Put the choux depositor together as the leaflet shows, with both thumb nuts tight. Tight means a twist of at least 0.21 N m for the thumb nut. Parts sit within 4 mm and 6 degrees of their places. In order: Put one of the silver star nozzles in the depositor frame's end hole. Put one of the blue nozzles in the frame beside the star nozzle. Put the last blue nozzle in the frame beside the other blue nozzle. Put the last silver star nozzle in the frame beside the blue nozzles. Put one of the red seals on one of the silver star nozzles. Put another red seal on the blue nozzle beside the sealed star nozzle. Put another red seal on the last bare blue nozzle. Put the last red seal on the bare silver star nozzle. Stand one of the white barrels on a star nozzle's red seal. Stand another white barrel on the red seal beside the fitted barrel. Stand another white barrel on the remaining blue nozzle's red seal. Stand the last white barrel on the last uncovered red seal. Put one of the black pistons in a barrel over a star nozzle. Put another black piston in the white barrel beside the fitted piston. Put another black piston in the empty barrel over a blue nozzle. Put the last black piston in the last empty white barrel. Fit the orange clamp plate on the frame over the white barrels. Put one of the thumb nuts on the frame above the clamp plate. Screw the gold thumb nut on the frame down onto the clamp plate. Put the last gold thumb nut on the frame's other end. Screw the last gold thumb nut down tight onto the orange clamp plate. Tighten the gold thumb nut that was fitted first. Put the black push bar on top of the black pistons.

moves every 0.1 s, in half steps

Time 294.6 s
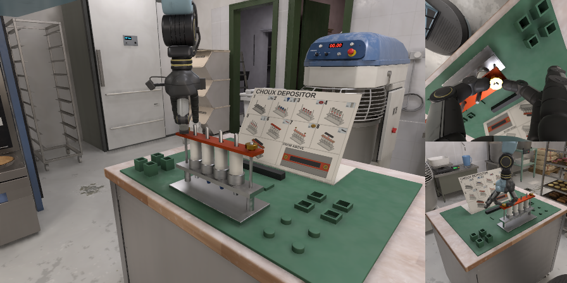C517 R478547440500600505495495600022t500476657i530611668m500521658r470611668e475367403

R500500500500576500500r500497502
R500500500500550500500
R500500500500522500500t500517491i500499500r500498501
hold
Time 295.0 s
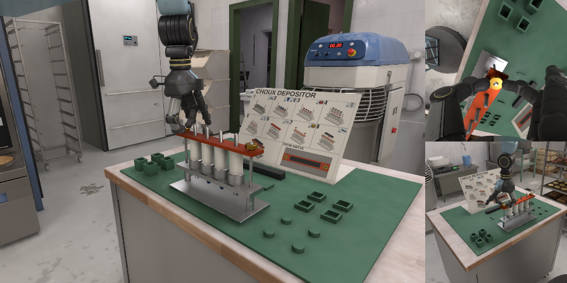C517 R478547440502600505537495593022t500476657i530608670m500521658r470607671e470367403

Ri500497501
Ri500494503r500497501
R500502500500520500500i500493504r500497502
R500502500498554501500i500493504r500496502
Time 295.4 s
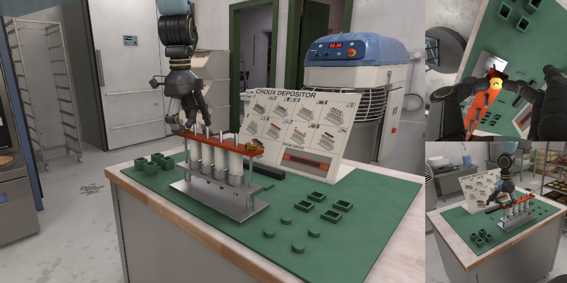C517 R478547440502600505537494593022t500476657i530603672m500521658r470603672e469367403

R500500500498562501500i500494503r500496502
R500500500500538500500i500497501r500498501
Ri500498501r500498501
Ri500498501r500498501
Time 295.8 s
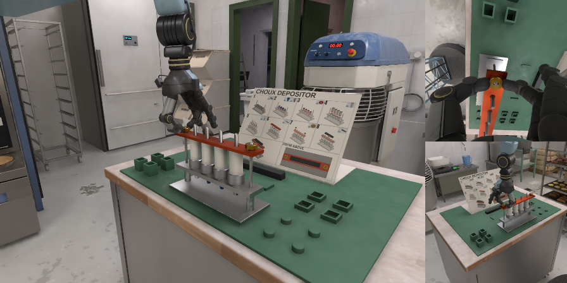C517 R478547440503600504563495577022t500476657i530597676m500521659r470600674e465367404

hold
R502502499500508500500
R502502499498538501500
R502502499498564501500
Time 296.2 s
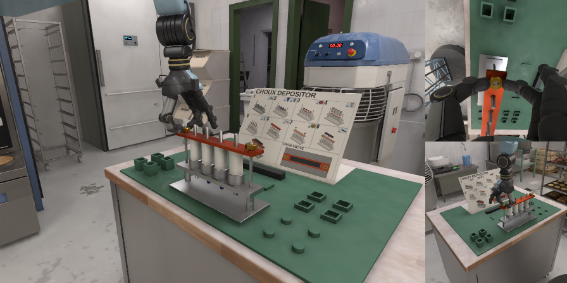C517 R478547440503600505566494575022t500476657i530595676m500521659r470598675e464367404

R498502501500554500500
hold
hold
hold
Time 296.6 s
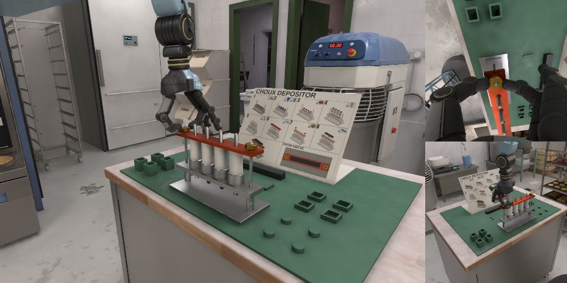C517 R478547440504600503584495554022t500476658i530595676m500522659r470598675e460368404

R500502500498500501500t500509496m500485494
R500502500498496501500t500501500m500499500
R500502500500494500500t500499500m500500501
R500504500500492500500m500501500
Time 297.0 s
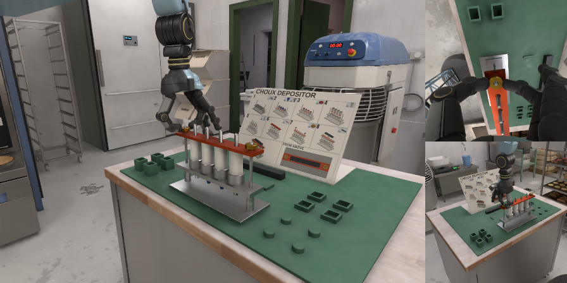C517 R478546440504600503582495557024t500475658i530595676m500522659r470598675e461367404

R500504500500492500500t500499500
R500502500500490500500t500499500m500501500
R500502500500490500500t500495500i500502499m500505500r500502499
R500502500500492500500t500493500i500515491m500507501r500514492
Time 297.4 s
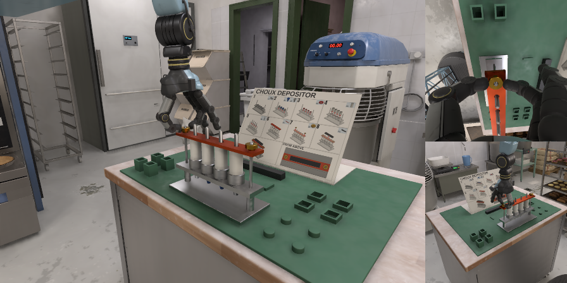C517 R478547440504600504578495562028t500473658i530595676m500524659r470598675e462368404

R500502500500494500500i500517490r500516490
Rt500498500i500516490m500502501r500515490
Ri500514490r500512491
Ri500512491r500511491
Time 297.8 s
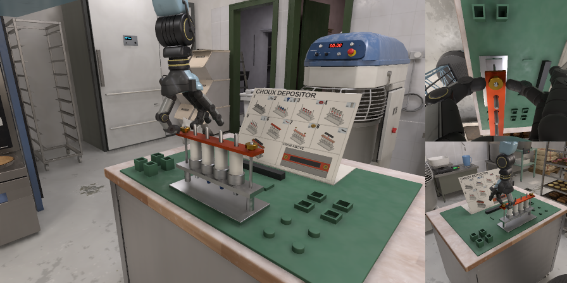C517 R478547440504600504576495565038t500468657i530612666m500529660r470614665e462368404

Ri500509493
R502494499i500506495r500505496
R502482499
R500472500
